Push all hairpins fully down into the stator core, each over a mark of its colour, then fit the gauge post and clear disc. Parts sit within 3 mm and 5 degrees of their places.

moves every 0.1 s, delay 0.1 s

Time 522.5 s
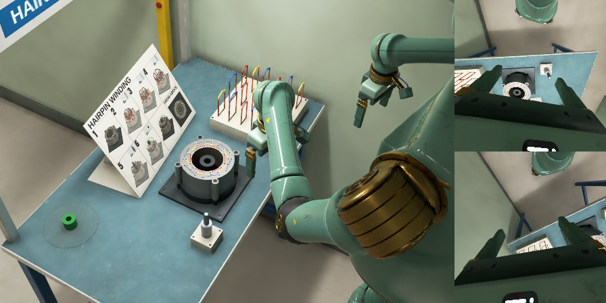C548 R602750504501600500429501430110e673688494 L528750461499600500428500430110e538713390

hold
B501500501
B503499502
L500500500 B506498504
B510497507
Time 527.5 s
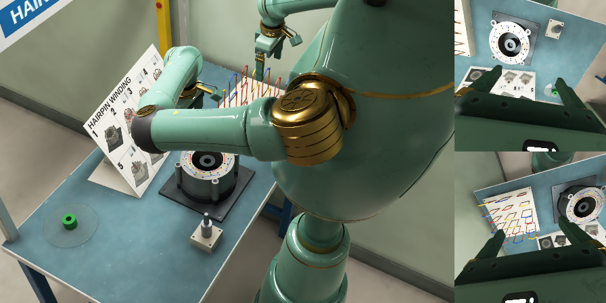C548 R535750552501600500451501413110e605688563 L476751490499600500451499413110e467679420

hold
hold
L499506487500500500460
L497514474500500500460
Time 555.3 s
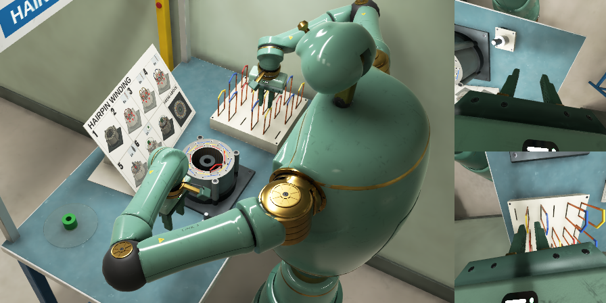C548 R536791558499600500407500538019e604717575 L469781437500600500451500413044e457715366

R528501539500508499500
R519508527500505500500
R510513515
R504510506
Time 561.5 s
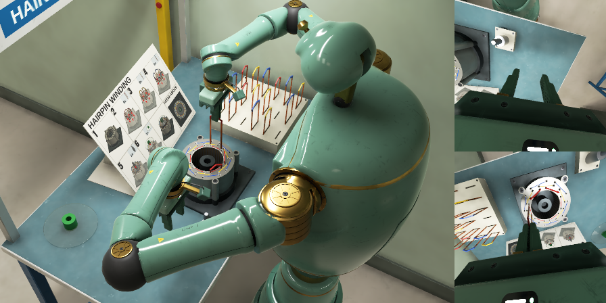C548 R495771520500600500451500413003e551714566 L469781437500600500451500413044e457715366

R500505500
R501509500
R501513500
R500520500
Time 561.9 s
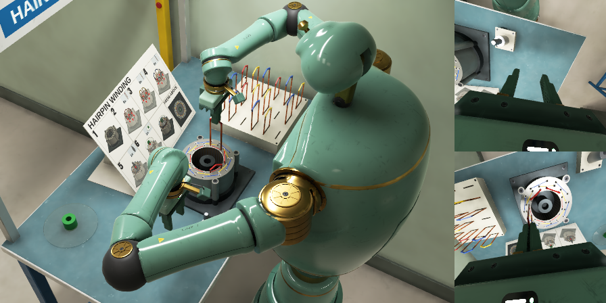C548 R496775520500600500451500413003e551716566 L469781437500600500451500413044e457715366

R500527499e501519498
R500533499
R500537500
R500536500
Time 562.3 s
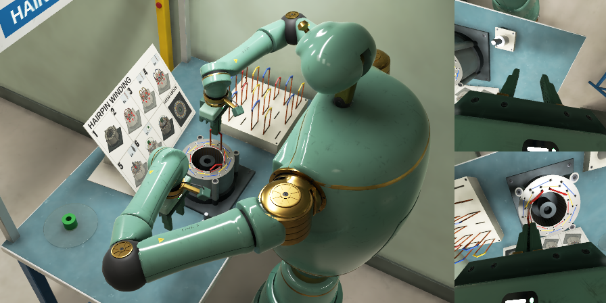C548 R495788520500600500451500413003e551723565 L469781437500600500451500413044e457715366

R500531499
R500521499
R500514499500500500516
R500507499
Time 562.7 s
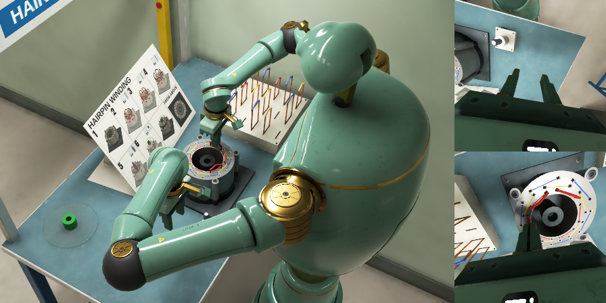C548 R495800520500600500451500413003e551730563 L469781437500600500451500413044e457715366

hold
hold
hold
hold
hold
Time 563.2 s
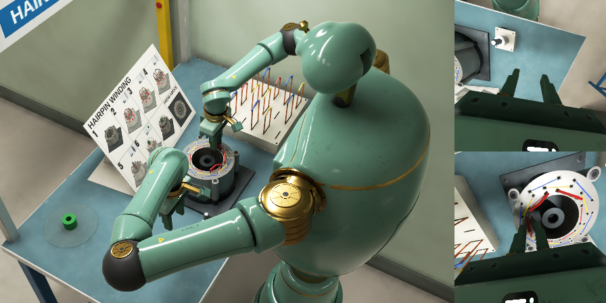C548 R495801520500600500451500413019e551731563 L469781437500600500451500413044e457715366

R501487500
R502476503500502500500
R505478514500508500500
R509486526500515500500
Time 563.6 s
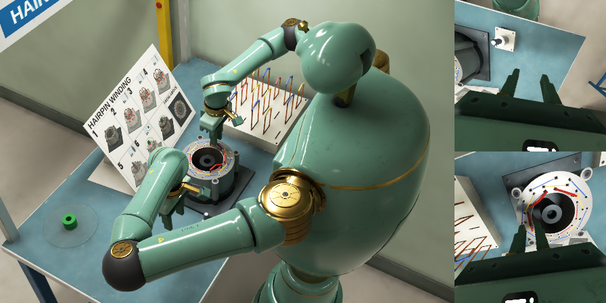C548 R496794521500600500449500414019e551728564 L469781437500600500451500413044e457715366

R510493530500518500500
R510497529500518500500e523502510
R510499527500518500500
R510499527500519500500
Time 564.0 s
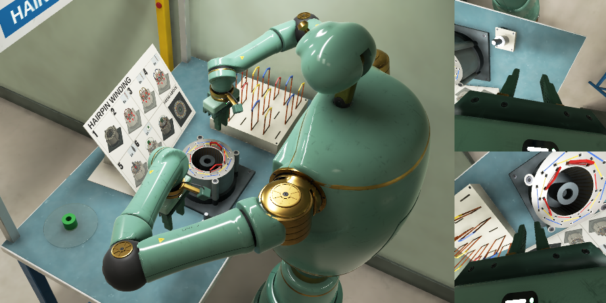C548 R500792534500600500428500430019e560726569 L469781437500600500451500413044e457715366

R509499527500519500500
R510499528500519500500
R510499528500518500500
R510499527500518500500
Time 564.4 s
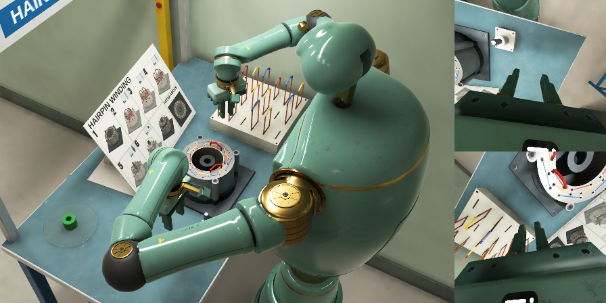C548 R504791546500600500411500454019e569726572 L469781437500600500451500413044e457715366

R510499527500518500500
R509499527500518500500
R509499528500519500500
R510498528501519500500
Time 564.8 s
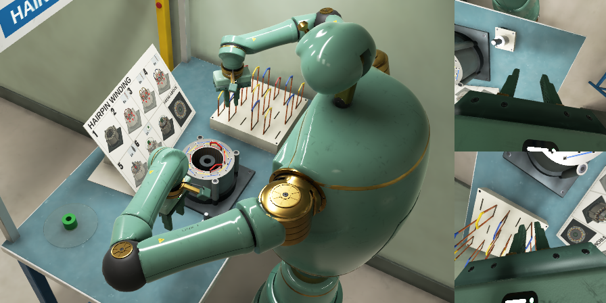C548 R508791558500600499402500480019e577725574 L469781437500600500451500413044e457715366

R510499526501518500500
R510499527500518500500
R509498527500518500500
R509499527500518500500
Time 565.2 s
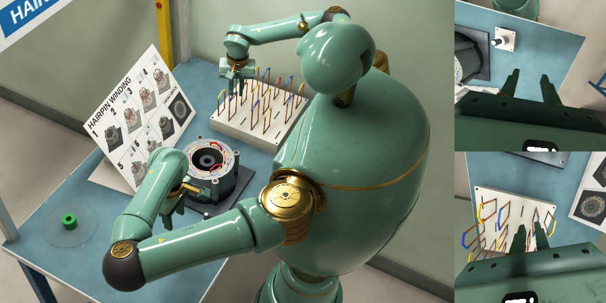C548 R512791570500600500400500509019e582724575 L469781437500600500451500413044e457715366

R510499527500518500500
R510499528500518500500
R510499529501518500500
R511500531501517500500
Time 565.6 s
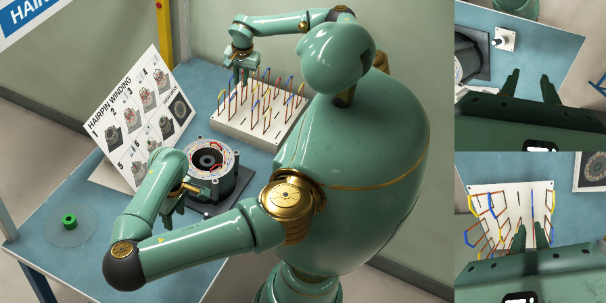C548 R516790583500600499407500536019e586724575 L469781437500600500451500413044e457715366

R509507524500511500500
R506513516500505500500
R502510507
hold
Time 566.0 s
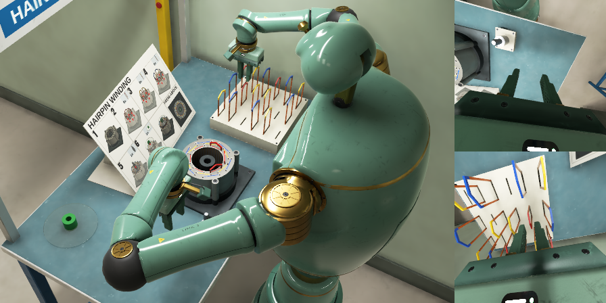C548 R519794592500600499413500549019e588724575 L469781437500600500451500413044e457715366

hold
hold
hold
hold
R501506500
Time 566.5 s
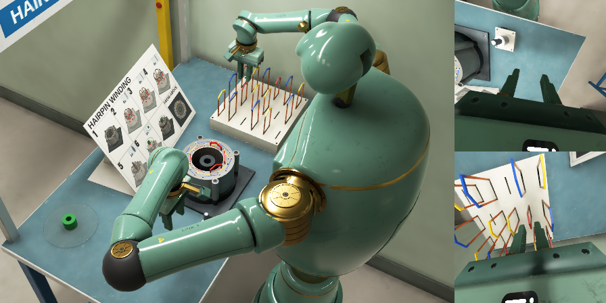C548 R519794592500600500413500549019e587725575 L469781437500600500451500413044e457715366

R502513499
R502516499
R501515500
R500509500
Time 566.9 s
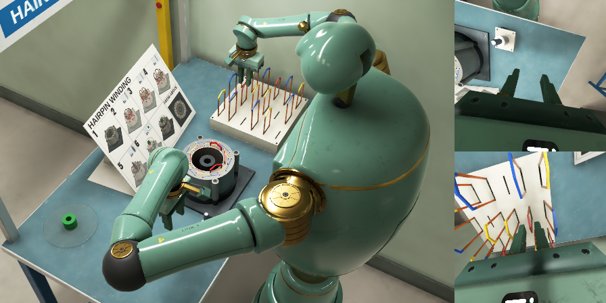C548 R520800592500600500413500549019e587727574 L469781437500600500451500413044e457715366

R500504499
R501501499
hold
hold
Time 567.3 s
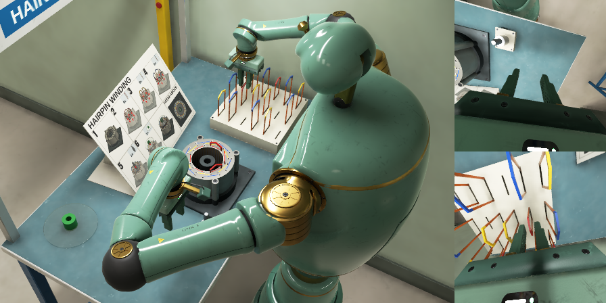C548 R520802592500600500413500549019e587728574 L469781437500600500451500413044e457715366

R500500500500500500482
hold
hold
hold
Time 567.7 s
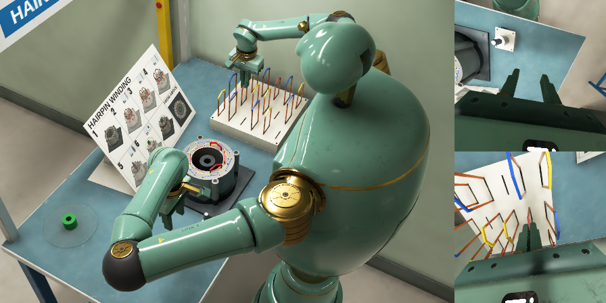C548 R520802592500600500413500549003e587728574 L469781437500600500451500413044e457715366

R500497500
R500488500
R500476499
R501461499
R501450500
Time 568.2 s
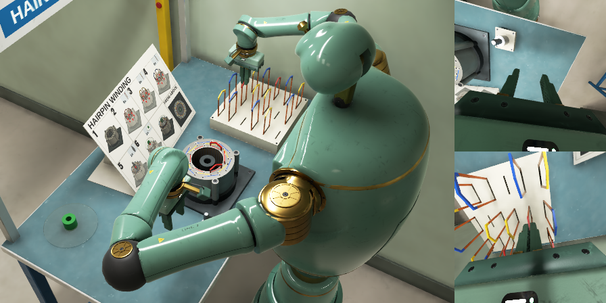C548 R520797592500600500413500549003e588726575 L469781437500600500451500413044e457715366

R501446500500502500500
R500445498500504500500
R496447492499506500500
R491452484499508499500
